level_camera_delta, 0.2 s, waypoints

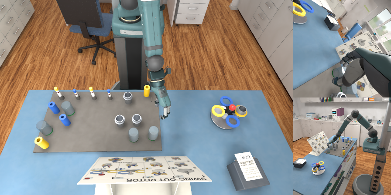R 96 724 423, -11 99 -8, 44 -2 -90, 51, tips 15 14 124, 21 80 126, 4 80 125. Base. Camera 862, 3 83 56, 100 -4 0

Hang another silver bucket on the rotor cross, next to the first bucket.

R445508494500508502501t500499500i500501500m500501500 B500500500
